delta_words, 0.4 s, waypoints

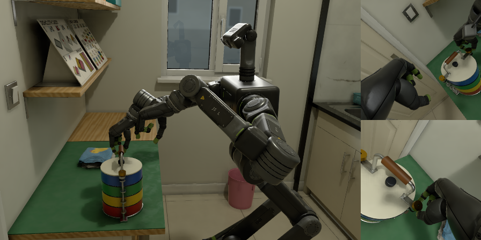R -223 502 1123, 0 100 1, -93 0 -36, 7, tips 7 32 124, 16 63 125, 6 45 70, -10 41 62, -22 41 56. L -95 360 916, -21 98 2, 97 21 -9, 26, tips 15 -18 124, 15 -75 125, 6 -44 74, -10 -40 66, -21 -39 60. Base. Camera 700, 1 31 95, 100 -3 0

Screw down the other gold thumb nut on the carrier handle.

R right 3 up 1 near 4 tipaway 0 open 6t495496501i511503500m500500499r500500500l500500500 L right 1 near 1 close 1t500500500i500499500m500500499l500500500 B500500500
